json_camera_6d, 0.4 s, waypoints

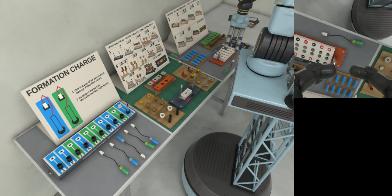R 541 -358 1388, 0 71 70, -40 64 -65, 23, tips 0 -24 157, 30 125 157, 0 22 160, -30 125 157. Base. Camera 915, 1 -71 -70
{"arm": {"position": [0.541, -0.358, 1.388], "rotation": [0.915, 0.286, -0.285, -0.404, 0.639, -0.654], "gripper": 0.023, "thumb": [0.000, -0.024, 0.157], "index": [0.030, 0.125, 0.157], "middle": [0.000, 0.022, 0.160], "ring": [-0.030, 0.125, 0.157]}, "base": [0.000, 0.000, 0.000]}

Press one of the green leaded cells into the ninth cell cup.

{"arm": {"position": [0.539, -0.315, 1.409], "rotation": [0.998, -0.036, 0.043, 0.056, 0.703, -0.709], "gripper": 0.023, "thumb": [0.000, -0.024, 0.157], "index": [0.030, 0.125, 0.157], "middle": [0.000, 0.022, 0.160], "ring": [-0.030, 0.125, 0.157]}, "base": [0.000, 0.000, 0.000]}
